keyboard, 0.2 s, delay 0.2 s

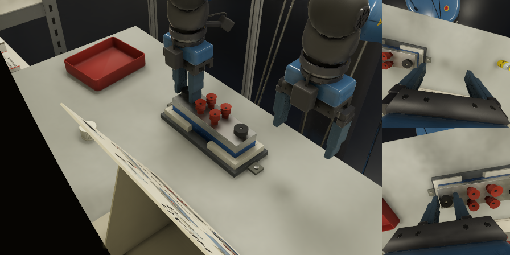R -2 536 709, 1 100 0, 67 -1 -74, 35. L 195 478 519, 0 100 0, 68 0 -73, 94. Base. Camera 608, 1 67 74, 100 -1 0

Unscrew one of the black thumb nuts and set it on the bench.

R> x35
